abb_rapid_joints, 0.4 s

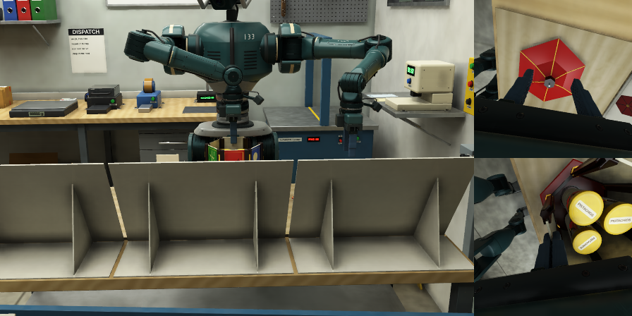R joints 98 14 -109 109 -88 72 3, 356 0 187, 0 0 -100, 100 1 0, 2. L joints 93 65 -107 99 -91 76 -57, 450 358 171, 0 0 -100, 100 -1 0, 62. Torso joints 498. Base. Camera 2002 -12 597, -96 1 -28, 2 100 -1
T_ROB_R: MoveAbsJ [97.9,14.2,-108.7,109.1,-87.9,71.6,2.8], vmax, fine, tool0;
T_ROB_R: g_MoveTo 1.8;
T_ROB_L: MoveAbsJ [93.1,65.1,-107.4,98.9,-91.0,75.6,-56.7], vmax, fine, tool0;
T_ROB_L: g_MoveTo 62.5;
Set_torso [498.0];
Set_base [0.0,0.0,0.0];

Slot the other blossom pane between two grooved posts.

T_ROB_R: MoveAbsJ [97.2,14.0,-109.3,108.8,-88.8,71.1,3.0], vmax, fine, tool0;
T_ROB_R: g_MoveTo 0.0;
T_ROB_L: MoveAbsJ [93.1,65.1,-107.4,98.8,-90.9,75.6,-56.7], vmax, fine, tool0;
Set_base [-0.1,0.1,0.0];
